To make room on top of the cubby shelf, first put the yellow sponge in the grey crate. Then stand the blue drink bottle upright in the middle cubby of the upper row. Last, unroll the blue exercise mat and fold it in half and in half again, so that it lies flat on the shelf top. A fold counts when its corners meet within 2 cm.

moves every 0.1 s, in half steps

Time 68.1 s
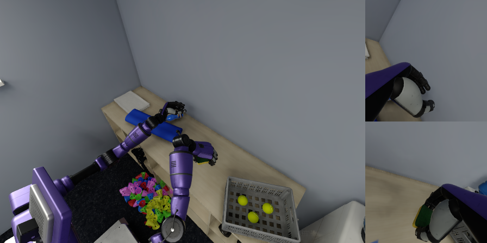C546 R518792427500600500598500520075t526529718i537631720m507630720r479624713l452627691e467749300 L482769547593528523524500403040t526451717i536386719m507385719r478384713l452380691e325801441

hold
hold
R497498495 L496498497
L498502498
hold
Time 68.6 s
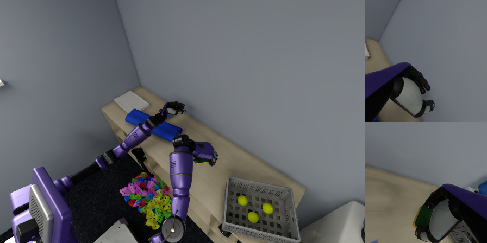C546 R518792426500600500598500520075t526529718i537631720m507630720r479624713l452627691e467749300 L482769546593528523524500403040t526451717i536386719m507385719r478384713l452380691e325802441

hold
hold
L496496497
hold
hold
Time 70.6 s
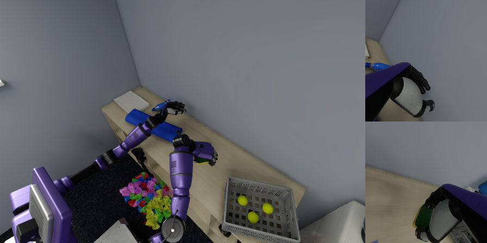C546 R518792426500600500598500520075t526529718i537631720m507630720r479624713l452627691e467749300 L481769546593528523524500403040t526451717i536385719m507385719r478384713l452380691e325802441

Lt499516503i498480504m500512493r500508496l500502499
Lt500533504i495463504m502536458r502532473l505523490
Lt500553500i492446499m503538428r504548436l511547464
Lt501550496i492454494m503519436r504533420l511547433
Lm501501460r502511443l503523433
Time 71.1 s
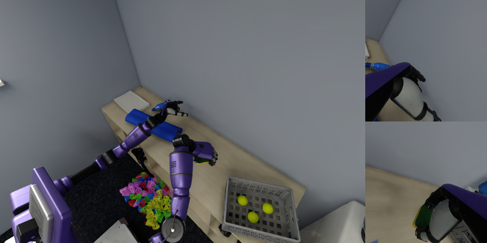C546 R518792426500600500598500520075t526529718i537631720m507630720r479624713l452627691e467749300 L481769546593528523524500403112t526511718i527322719m510424644r483433634l463434635e325802441

Lt500514497m501499483r500495475l500504455
Lm500500490r500499494l501499486
Lr500499492l501499493
Lm500500498r500500496l501500497
Lr500500496l500500497
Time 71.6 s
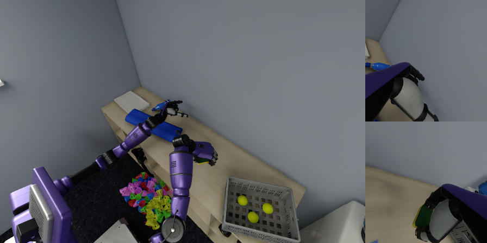C546 R518792426500600500598500520075t526529718i537631720m507630720r479624713l452627691e467749300 L481769546593528523524500403122t526519716i526318717m511424630r483430617l463432605e325802441

Lr500500498l500500499
hold
hold
hold
R503492492 L489496502t500491502i500509502
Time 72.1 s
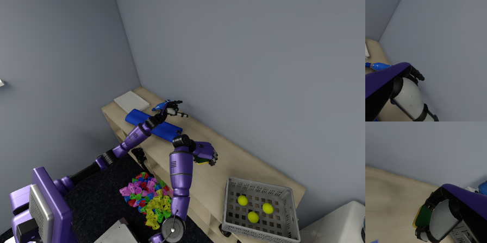C546 R518792426500600500598500520075t526529718i537631720m507630720r479623713l452627691e467749300 L481769546593528523524500403121t526518716i526318718m511424630r483430616l463432604e325802441

R509482483 L481498507500498502500t500482502i500518502
R518468469500498500500 L467498515499498506500i500516501
R528456456500496500500 L456496521497498508500t500489500i500511500
R540444442500496500500 L440496532496496511500t500490500i500511500
R546436435502496502500 L430500539495496515500t500489500i500512500
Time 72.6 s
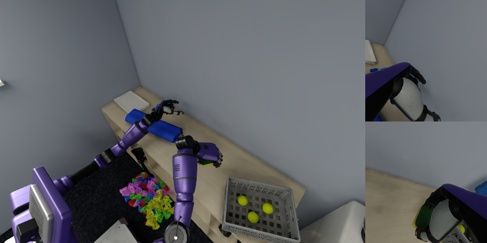C546 R526781416501600500597499522075t526529718i537631720m507630720r479623713l452627691e472745292 L469770553590535526528499404086t526495718i526344720m511424630r483430616l463432604e321803444

R549432429502496502500 L426500542495496515500t500489500i500511500e475474526
R551436426500494502500 L422500543493496515500t500490500i500511500
R554444424 L422500543493496517500t500491500i500512500
R558458421500496502500 L424500542495498517500t500491500i500512500
R561474417500496500500e521508463 L423500544495496517500t500491500i500512500
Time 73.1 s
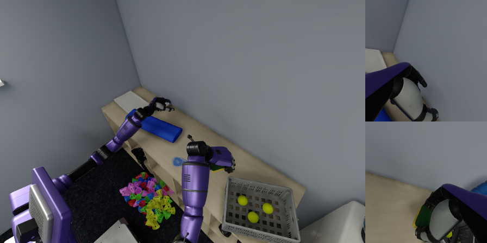C546 R541767396500600500596500527075t526529718i537631720m507630720r479623713l452627691e480739276 L448771565583548528533499406061t526480718i526362720m511424630r483430616l463432604e311799451

R564484414500496500500e523518461 L422502543493494515500t500491500i500512500e482468519
R564494412500496502500 L422502543493494515500t500490500i500511500
R566494410500496502500 L422494543495496515500t500490500i500505500
R567496408 L422498541495496517500t500490500i500503500
R566498410500498500500 L423502544495494517500t500499499i500504499
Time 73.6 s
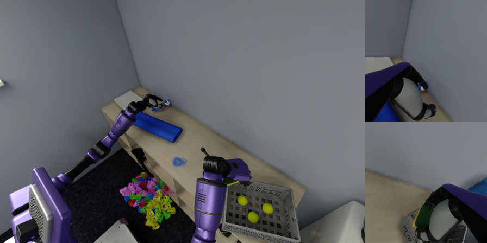C546 R560766372500600500595500531075t526529718i537631720m507630720r479623713l452627691e488742256 L427773577574561529538499407040t526465718i527373720m511424630r483430616l463432604e303794457

R566500410500498500500 L426506542495494515500t501493498i501511498m500500496r500499496l501499497
R567498408500498500500 L426502540496494513500t500497500i500502500m500500501r500499500l501500500
R567496408500498500500 L430508539496494513500t500490499i500505499m500500498r500499498l501500498e494462509
R566496410500496500500 L439520536496494513500t500500501i499495501m500500503r500500502l500500502e497466508
R566500410500496500500 L448528534496494510500l500500501
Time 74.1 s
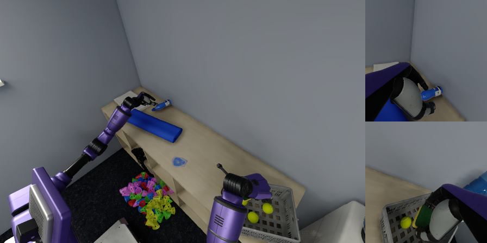C546 R579766348499600500593501536075t526529718i537631720m507630720r479623713l452627691e492744239 L408778588564571529542500409032t527459717i527377719m511424629r483429615l463431603e297788462

R566500410500498500500 L454534531497496508500t500503501
R564496410500498498500 L458538529499496506500
R560494413500498498500 L461542528499496506500
R551496426501498496500 L463544528497496506500
R543500440 L463544528497496506500
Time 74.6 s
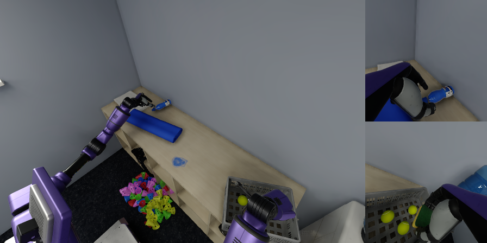C546 R596766325498600500592501539075t526529718i537631720m507630720r479623713l452627691e493745229 L397790597559576529544499410035t527461718i527375720m511424630r483429615l463432604e292790463

R528500458 L463544526499496506500
R517496474 L463542524499496504500
R504496490 L468536523499496504500
R498498498498500498500 L473528518499496504500
L482516509
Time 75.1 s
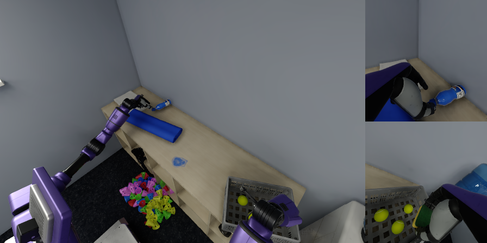C546 R600766321500600500592500539075t526529718i537631720m507630720r479623713l452627691e493745226 L389801603555578528546500411035t527461718i527375720m511424630r483429615l463432604e289792464

L489508504500498502500
hold
hold
hold
hold
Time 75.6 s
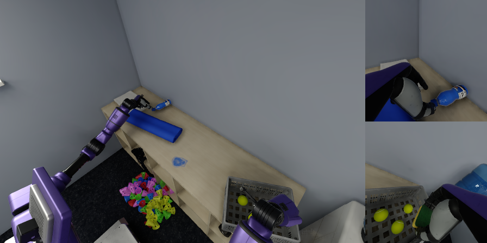C546 R600766321500600500592500539075t526529718i537631720m507630720r479623713l452627691e493745226 L388801604554579529547500412035t527461718i527375720m511424630r483429615l463432604e289792464

hold
R496500499
hold
hold
R498498500
hold
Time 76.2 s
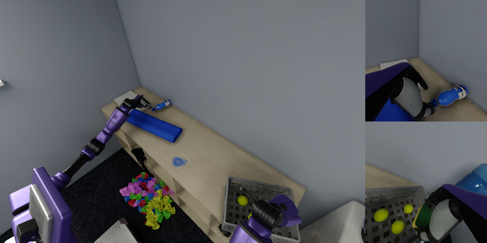C546 R600766321500600500592500539075t526529718i537631720m507630720r479623713l452627691e493745226 L388801604554579529547500412035t527461718i527375720m511424630r483429615l463432604e289792464

L498500498t500494500i500504500
R498504498 L500504498i500505500
R502514498502498498500 L502506500i499505500
R509532497 L508514503i500501500
R513548498500498500500 L513522504t500495499i500505499m500500498r500500498l500500499
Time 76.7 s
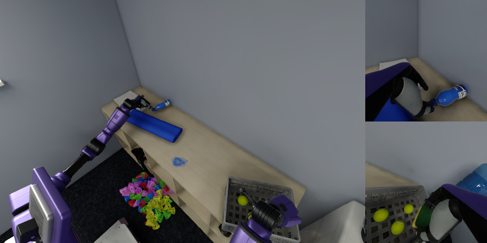C546 R601770321501600500592499540075t526529718i537631720m507630720r479623713l452627691e493748225 L389804604554579528547500412027t527455718i527379720m511424630r483429615l463432604e291791464

R514562498500496502500 L519532505t500499500i500503500m500499500r499500500l501500500
R517574497 L519540507t500497499i500504499m500499499r500500499
R517580495502498500500 L521542508t500495499i500506499m500500496r500499496l501499496
R511582496 L521538506t500502500i499500500m500500501r500500501l500500501
R503582496 L518532503
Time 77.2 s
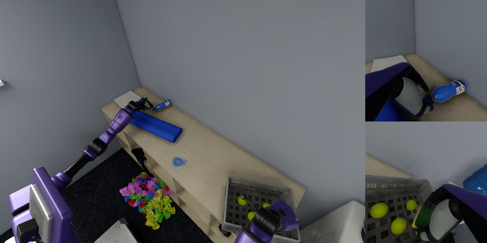C546 R605790321500600499591500542075t526529718i537631720m507630720r479623713l452627691e495757222 L396814608554579527546499411019t527450717i527385719m511424627r483429613l463431602e297788461

R499580494 L512526500l500501503
R497576493 L506518499
R497570493 L500510498
R495560495
R495550495 L495498491
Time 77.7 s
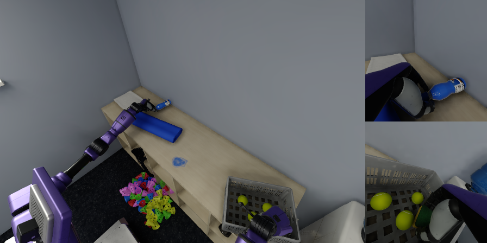C546 R605811320500600500591500542075t526529718i537631720m507630720r479623713l452627691e495767215 L399819609554579528547499412026t526455717i527381719m511424630r483430616l462432605e301787460

R495538495
R496530497
R498518500 Li500501500m499500500
R496508499
R496502499
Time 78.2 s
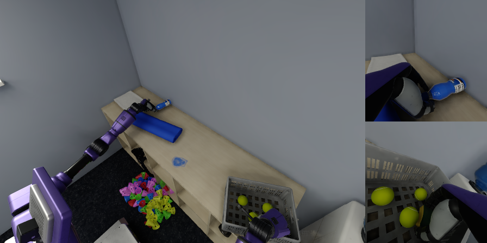C546 R605818320500600500591500542074t526529718i537630720m507630720r479623713l452627691e495771213 L399819609554579529547500412026t526455717i527382720m511424630r483430616l462432605e300787460

hold
Li501500500
Lm499500500
Ri500499500m500498500 Lt500497500i501504500
Rt501500500i500503500m500503500r499506500l500506501 Lt500496500i500504500
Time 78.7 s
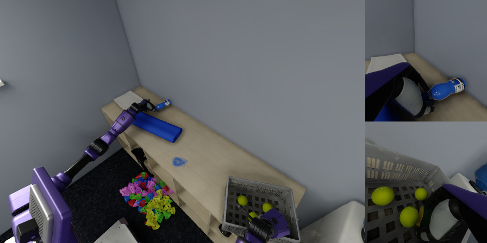C546 R605819320500600500591500542075t526529718i537631720m507630720r479624713l452627691e495771213 L399819609554579529547500412023t527453717i528383720m510424629r483430616l462432605e300787460

Rt500493500i500511500m500511499r499516501l500515501 Li500504500
Rt500488500i500515500m500515499r500518500l501518500 Lt500497501i500504500
Rt500489500i500513500m500513499r500518500 Lt500497501i500505500m499499501
Ri500507500r500510499l500510499 Lt499496500i500505500
Rt500498500i500502500m500502500 Lt500494500i501506500
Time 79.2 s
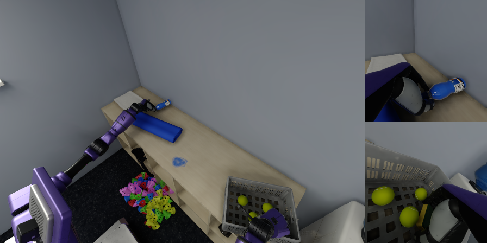C546 R605819320500600500591500542105t526516718i537648720m507648719r478648713l452649691e495771213 L399819609554579529547500412015t526448718i529389720m509424630r483430616l462432605e300787460

Lt500494500i501506500m499500500
Lt500499500i500501499
R498498498 Lt501492497i501509497m500500498r500500498l501500498
Lt501484495i501517495m501501494r500500495l501499495
Lt502477493i502522493m501501494r500500495l502499495
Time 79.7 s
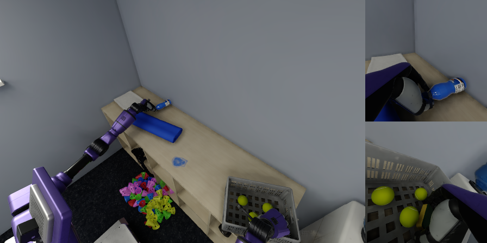C546 R605819320500600500591500542105t526516718i537647720m507647719r478648712l452651691e495771213 L399820609554579529547500412010t526444717i530392720m509424626r483430612l463431601e301787460

Li502522493m501500494r500500495l502499496
Li502522493m501500494r500499495l501499496
Lm501500495r500499495l501499496
L495496493m500500495r500499495l500499496
Li502521493m500500495r499499495l500499496
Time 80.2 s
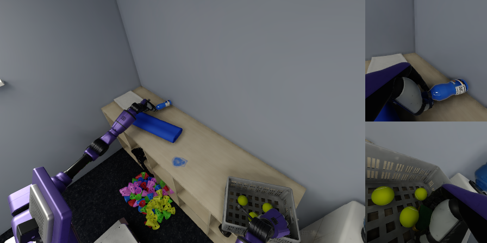C546 R605819320500600500591500542105t526516718i537647720m507647719r478648712l452651691e495771213 L399819609554579529547500412009t525443717i529393719m511424618r483429605l463429595e301787460

Lm501500495r499499495l500499496
Lt504480494i502521493m501499495r499499495l500499496
hold
R498492500 L495494493m500498497r500498498l500498498
R498482500 L493488493500500498500
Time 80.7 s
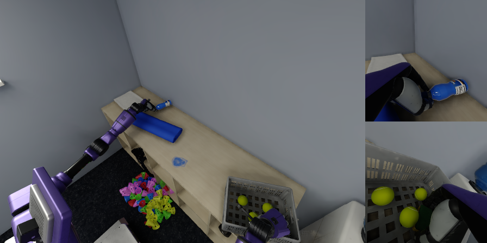C546 R605818320500600500591500542105t526516718i537647720m507647719r478648712l452651691e495771213 L399819609554579529547500412009t525443717i528393719m512422611r483427599l462427590e301787460

R498464500 L493480491501500496500m500499498r500497499
R498446500 L491472492503500494500
R500424500 L491462492503500492500
R500406502 L491452494503502492500
R500394502 L492442497506502491500e502476502
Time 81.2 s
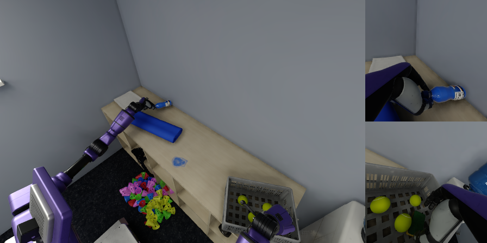C546 R606803320499600500591501542105t526516718i537647720m507647719r478648712l452651691e495764217 L399812609558575532548500412009t525442716i528393719m512421610r483425599l462426589e297791461

R500390502 L493440495504502489500
R495392503499498496500 L491444494504502487500
R489396506501498492500 L490446496504502487500
R476400510504496489500 L492446497506502487500
R459408515507494483500 L495438495506502487500
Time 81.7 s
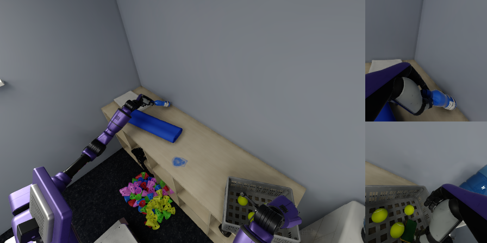C546 R604774323502600502590497544105t526516718i537647720m507647719r478648712l452651691e494751223 L398797609565567535547500412008t525442716i528394719m512421610r483425599l462426589e291793463

R446418519510492479500 L493440495506500487500
R433428523512488478500 L492446497506500487500
R433440525514486480500 L494454497506500487500
R441454522511486486500 L495460495506500489500
R457468515507488493500 L497468495506500491500
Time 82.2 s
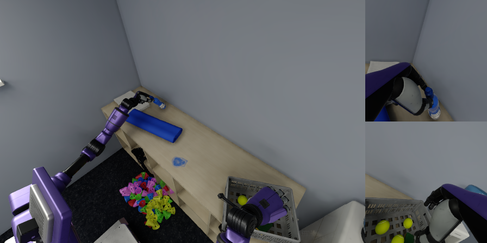C546 R588754330526595514581470550105t526516718i537647720m507647719r478648712l452651691e493753206 L398783608572558539547500412008t525442716i528394719m512421610r483425598l462426589e289794464

R472478509506492499500 L497478495505500493500
R485488504504496503500 L496488497
R492496501
R496500499501498504500 L498492498
hold
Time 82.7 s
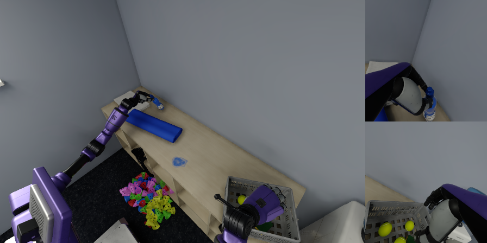C546 R585752331526595517580469552105t526516718i537647720m507647719r478648712l452651691e493754204 L398781608573556539547500412008t525442716i528394719m512421610r483425599l462426589e288795464

R498498498 L497494495500500498500
hold
hold
R498496498 L495494495
hold
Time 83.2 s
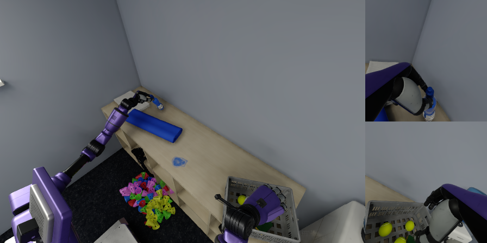C546 R585752331525595517580470552105t526516718i537647720m507647719r478648712l452651691e493754204 L398781608573556539547500412008t525442716i528394719m512421610r483425599l462426589e288795464

hold
hold
hold
R494498499502498498500 L497488495
R489496504503496496500 L497480495501500496500
R480492511507494493500 L495468493503500494500
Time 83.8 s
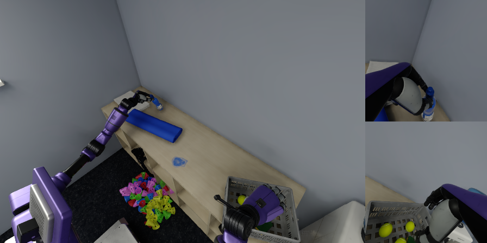C546 R585752332526595518579468553105t526516718i537647720m507647719r478648712l452651691e493754203 L398780608573555539547500412008t525442716i528394719m512421610r483425599l462426589e288795464

R473488518510492492500 L493458493503500494500
R466486522512488490500 L493444493503500492500e510474500
R460486530516486489500 L493432491506500491500
R453486535518482487500 L493430485506500491500
R449486536518480487500 L496432477506502491500
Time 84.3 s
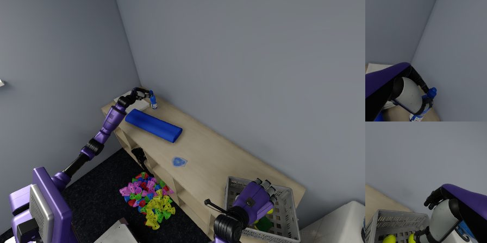C546 R576749341535588533568452556105t526516718i537647720m507647719r478648712l452651691e492760195 L397765606577549541548500412007t525441716i528395719m512422610r483425599l462426589e286793465

R449486538520480487500 L500440465506502491500
R448484540520480487500 L504452454506502491500
R448486540520480487500 L509468439503502492500
R450486540522480488500 L515478427503502492500e505530493
R450488540521480485500 L517488414503504494500
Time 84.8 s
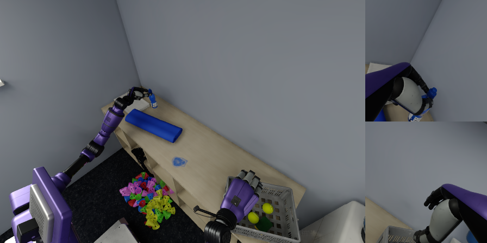C546 R562744354539574554549433556105t526516718i537647720m507647719r478648712l452651691e490767187 L399754593580541543548500412007t525441716i528395719m512422610r483425599l462426589e284799465

R451486538521480485500 L518494406501506496500
R450486540520480487500 L521498404501508496500
R452486541520480487500 L523500404e511536486
R455490539520480487500 L523500404498506498500e511532486
R460490534518484487500 L521496402501508496500e513530486
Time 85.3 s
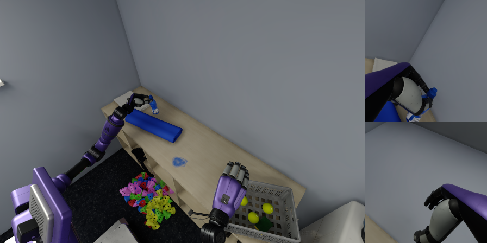C546 R549740367538557573528418550105t526517718i537647720m507647719r478648712l452651691e490774185 L404754567582537543546500411007t525441716i528395719m512422610r483425599l462426589e283812461

R469490527516486491500 L521498404e513530484
R472492524511488494500 L521498404500506498500e517528483
R481494515509492495500 L523498402500508498500e520528481
R488496508507496497500 L523500401500508498500e522528479
L521498402501506496500e522526479
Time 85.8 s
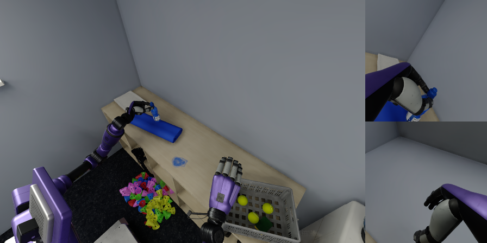C546 R543738373535548581519412544105t526517718i537647720m507647719r478648712l452651691e490780187 L409754543585534541544501410007t525441716i528395719m512422610r483425599l462426589e286821457

L519498404e524524480
L521498402500506498500e526522478
L521496402501506496500e526522476
L521498402501506496500e526522476
L521502404500506498500e529522475
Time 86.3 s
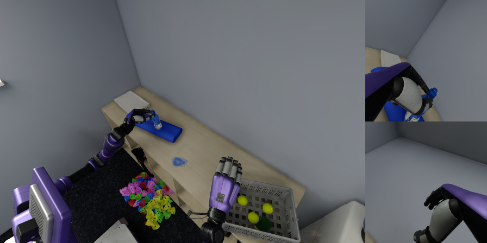C546 R543738373534547581518412543105t526516718i537647720m507647719r478648712l452651691e490780187 L415754517587529540542500409007t525441716i528395719m512422610r483425599l462426589e291828451

L520504406e529522475
L520506406500504498500e529520475
L520512408500504498500e527522472
L520518410e525524470
L517520416e524524470
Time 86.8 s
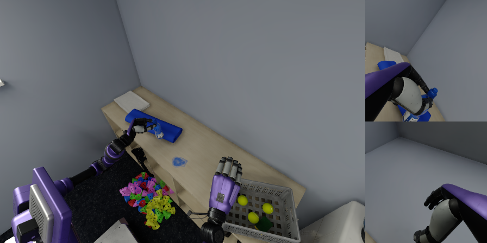C546 R543738373534547581519412543105t526516718i537647720m507647719r478648712l452651691e490780187 L421757490588527539541500409006t525441716i528395719m512422610r483425599l462426589e299833444

L517522416e524524470
L516522422e521524471
L514522429e519522473
L510516441e514518476
L508512453e511516482
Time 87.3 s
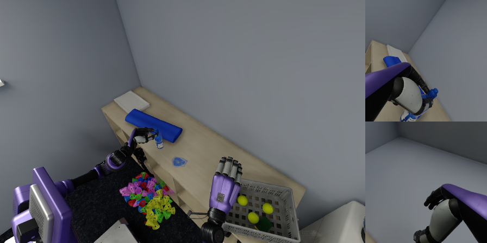C546 R543738373534547581519412543105t526516718i537647720m507647719r478648712l452651691e490780187 L424763470588527539540500409005t525440716i528396718m512422610r483425599l462426589e305837437

L505508468
L504506478
hold
hold
hold
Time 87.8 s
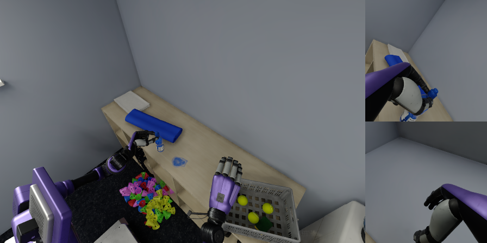C546 R543738373534547581518412543105t526516718i537647720m507647719r478648712l452651691e490780187 L426765465588527538540500408005t525440716i528396718m512422610r483425599l462426589e307838435

L498496498
hold
hold
L498508498t504479494i503522493r499499499
L498524498t504478493i503522492
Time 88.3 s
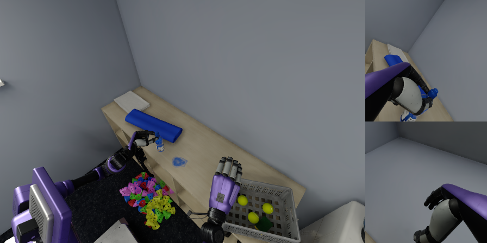C546 R543738373534547581518412543105t526516718i537647720m507647719r478648712l452651691e490780187 L426765465588528538539500408005t525440716i528396718m512422610r483425598l462426589e307839435

L498542498i503523492e469536493
L496550499t505477493i504523492e463538494
L496544497e467536492
L498534498
L498518498
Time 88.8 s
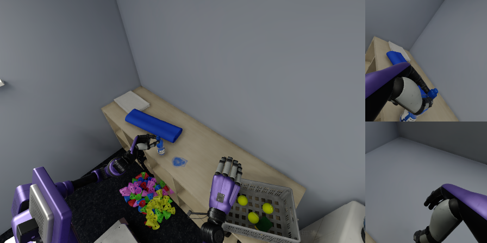C546 R543738373534547581519412543105t526516718i537647720m507647719r478648712l452651691e490780187 L426779466588527538539500408004t525440716i528397719m512422610r482425598l461426589e299847433

L498510498t504483495i503518494
L496502497t501494498i501506498
Lt500501500i500499500l500500501
Lt500502500i500498500l500500501
Lt500503500i500497500l501500500
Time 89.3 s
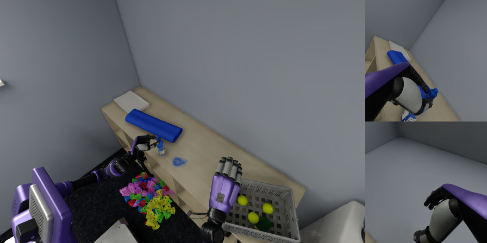C546 R543738373534547581518412543105t526516718i537647720m507647719r478648712l452651691e490780187 L425780465589527538539500408007t525441716i528394719m512421610r482425598l461426590e298848433

Lt500504500i499497500l501500500
Lt501509501i499490500m500504506r501504505l502503504
Lt501509501i498489500m499502512r501505507l501502505
Lt501507501i498489500m499501509r500503511l501503509
Li499497501m500500505r500501507l500501504
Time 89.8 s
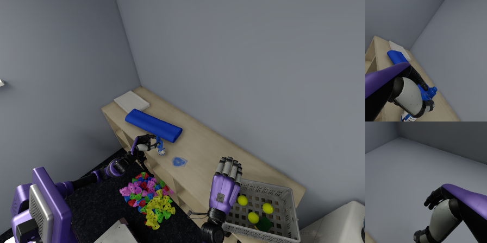C546 R543738373534547581518412543105t526516718i537647720m507647719r478648712l452651691e490780187 L426780465588527538539500408023t526452717i526381719m511424620r483430606l462429595e299848433

Li500502500m500500504l500501503
L504500503m500500504r500500504l501500503
L509502506m500500504l501500503
L511504506i500502500m500500504r500500504l501500503
L507502505m499500504r500500503l500500503
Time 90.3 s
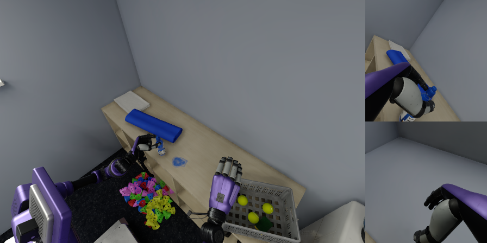C546 R543738373534547581519412543105t526516718i537647720m507647719r478648712l452651691e490780187 L428781467588528538539500408023t526453717i526382719m512425625r483430613l462430601e299848432

L504500503m499500504l500501502
Lm499499503l501501502
Lm500499503
Lt501497500i500504500l501501501
Lt501496500i500505500
